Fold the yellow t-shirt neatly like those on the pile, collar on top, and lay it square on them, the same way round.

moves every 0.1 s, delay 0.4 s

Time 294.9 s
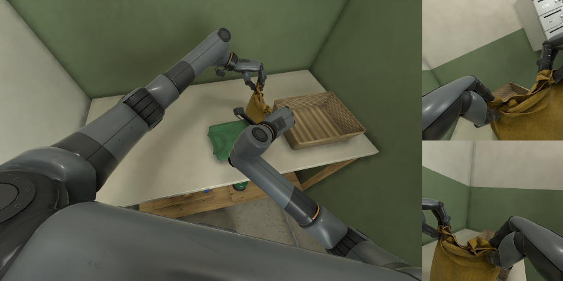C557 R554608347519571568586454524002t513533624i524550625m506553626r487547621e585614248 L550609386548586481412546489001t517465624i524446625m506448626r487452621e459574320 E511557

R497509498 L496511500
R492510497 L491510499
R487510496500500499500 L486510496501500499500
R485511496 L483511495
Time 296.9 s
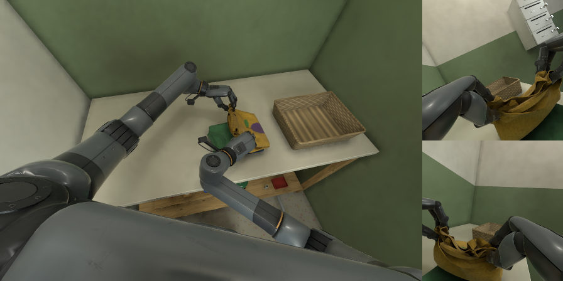C557 R529632340525568569582448523002t513533624i524550625m506553626r487547621e570618247 L523633378554583482416553490001t517465624i524446625m506448626r487452621e438591309 E511557

L501499500
hold
hold
hold
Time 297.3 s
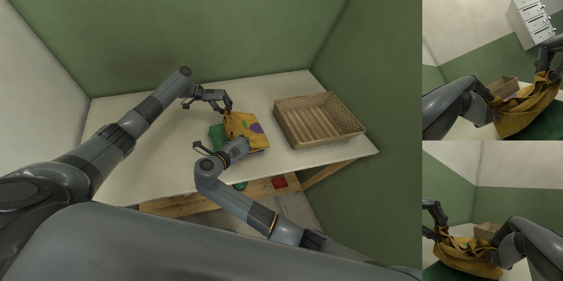C557 R526635339526568569581447522002t513533624i524550625m506553626r487547621e567619247 L520636377555582483416554490001t517465624i524446625m506448626r487452621e436593307 E511557

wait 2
R493506498e498500503 L494506499
R487512496 L487512498
R485514496501500499500 L484516497500500499500
R485514497 L484515496
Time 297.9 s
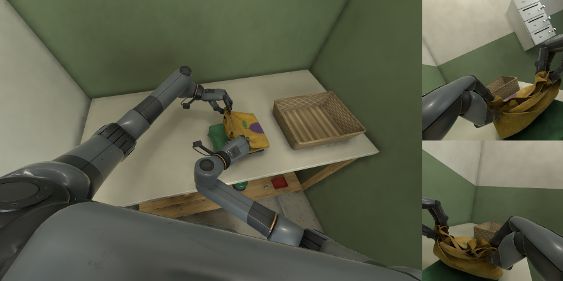C557 R526635339525568569582447523002t513533624i524550625m506553626r487547621e567619247 L520635377555582483416554490001t517465624i524446625m506448626r487452621e436593307 E511557

R486514497500500499500 L486515495501500499500
R487514496 L487516495
R490512496 L489513496
R492510497 L491510498
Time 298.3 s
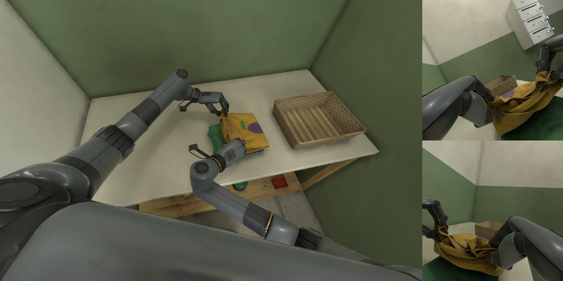C557 R522639337526567569581446522002t513533624i524550625m506553626r487547621e564619248 L516640376555582483417554490001t517465624i524446625m506448626r487452621e435594306 E511557

R493509498500499499500 L492510498500501499500
R493509498 L493510497
R494510498 L494509498
R494510498 L493509498500500500500
